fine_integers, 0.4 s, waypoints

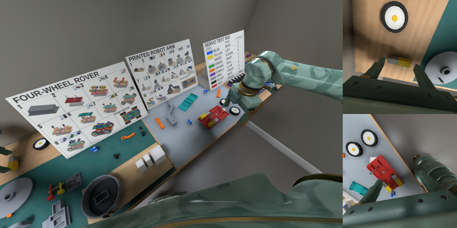R 379 -359 143, 0 0 -100, -100 0 0, 97. L 433 616 43, 0 0 -100, -91 -40 0, 78. Base. Camera 133 -18 535, 60 -15 -78, -24 -97 0
37895,-35850,14261,22164,-22262,-31,9727,43337,61575,4293,26302,-17118,-39,7785,0,0,0

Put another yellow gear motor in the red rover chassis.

37903,-35857,14255,22164,-22261,-33,9727,43409,61627,2096,26308,-17131,-37,7785,1,8,1
